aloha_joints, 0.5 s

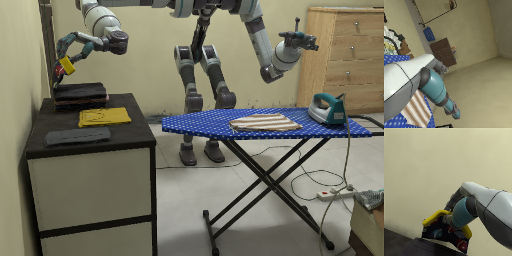R joints -26 90 38 110 -7 -91 129, 639 -794 830, 43 -67 -60, 1 -66 75, 9, tips 21 46 152, 29 72 155, 6 77 153. L joints 43 22 -2 126 35 -37 97, 755 170 904, 52 -84 14, -85 -50 16, 119, tips 21 13 152, 30 -130 154, 6 -130 154. Torso joints 260. Camera 2141 -718 1082, -89 27 -36, 28 96 2
[0.744, 0.381, -0.028, 2.192, 0.619, -0.641, 1.685, 1.00, 0.021, 0.013, 0.152, 0.030, -0.130, 0.154, 0.006, -0.130, 0.154, -0.450, 1.572, 0.664, 1.916, -0.117, -1.581, 2.259, 0.07, 0.021, 0.046, 0.152, 0.029, 0.072, 0.155, 0.006, 0.077, 0.153, 0.260]

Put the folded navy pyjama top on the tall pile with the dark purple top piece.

[0.745, 0.382, -0.028, 2.193, 0.620, -0.642, 1.685, 1.00, 0.021, 0.013, 0.152, 0.030, -0.130, 0.154, 0.006, -0.130, 0.154, -0.547, 1.691, 0.623, 1.962, -0.065, -1.718, 2.410, 0.00, 0.025, 0.069, 0.143, 0.029, 0.048, 0.144, 0.006, 0.071, 0.151, 0.259]
